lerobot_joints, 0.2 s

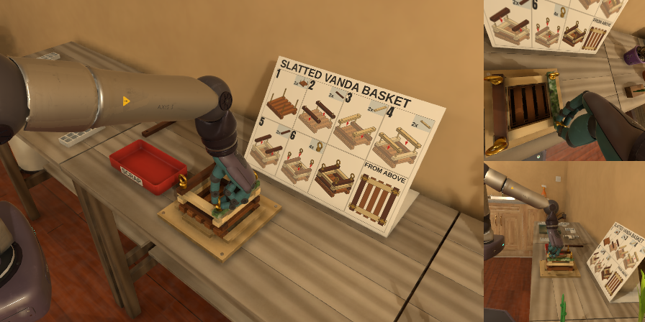R joints 59 38 63 99 -48 62 50, 493 -107 115, -41 19 -89, 75 -48 -45, 3, tips 15 37 123, 24 55 126, 6 56 123, -10 42 56, -22 42 51. Torso joints 580. Base. Camera 189 -617 672, 46 65 -61, 81 -58 -1
{"j1.pos": 59.0, "j2.pos": 38.3, "j3.pos": 63.2, "j4.pos": 98.7, "j5.pos": -48.2, "j6.pos": 62.1, "j7.pos": 50.5, "grip.pos": 3, "thumb_x.pos": 14.9, "thumb_y.pos": 37.2, "thumb_z.pos": 123.4, "index_x.pos": 24.4, "index_y.pos": 55.0, "index_z.pos": 125.9, "middle_x.pos": 5.8, "middle_y.pos": 55.9, "middle_z.pos": 123.3, "ring_x.pos": -9.7, "ring_y.pos": 42.2, "ring_z.pos": 56.2, "little_x.pos": -21.6, "little_y.pos": 41.6, "little_z.pos": 51.1, "t1.pos": 580.0, "forward.pos": 0.0, "left.pos": 0.0, "turn_left.pos": 0.0}

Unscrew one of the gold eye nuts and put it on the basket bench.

{"j1.pos": 63.4, "j2.pos": 45.0, "j3.pos": 72.0, "j4.pos": 98.4, "j5.pos": -51.5, "j6.pos": 62.5, "j7.pos": 16.9, "grip.pos": 0, "thumb_x.pos": 16.3, "thumb_y.pos": 50.7, "thumb_z.pos": 118.6, "index_x.pos": 22.1, "index_y.pos": 45.9, "index_z.pos": 122.5, "middle_x.pos": 5.5, "middle_y.pos": 53.7, "middle_z.pos": 122.4, "ring_x.pos": -9.8, "ring_y.pos": 42.4, "ring_z.pos": 55.9, "little_x.pos": -20.9, "little_y.pos": 40.8, "little_z.pos": 51.8, "t1.pos": 580.2, "forward.pos": 0.2, "left.pos": 0.0, "turn_left.pos": 0.0}
